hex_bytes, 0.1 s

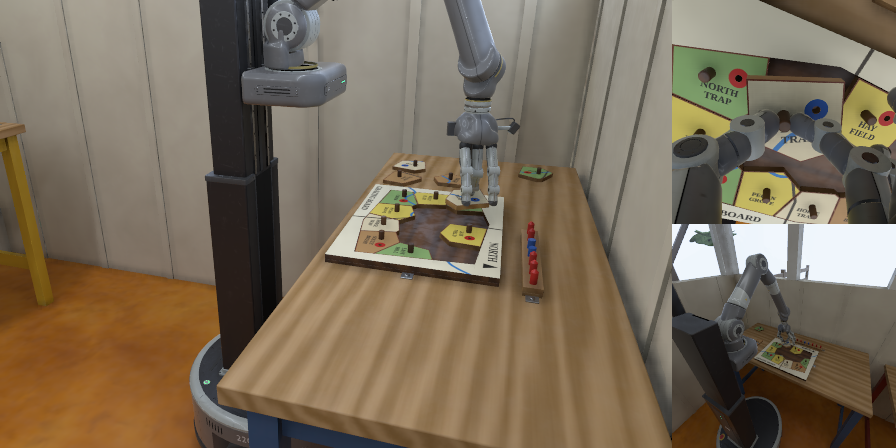R 324 422 1238, 0 100 -2, 1 -2 -100, 7, tips 0 -16 175, 30 95 176, 0 14 178, -30 95 177. Base. Camera 517, 0 39 92, 100 -1 0

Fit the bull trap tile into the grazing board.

7BD9198047FB7FF884FFF800800800800800800800800800800800800800800800
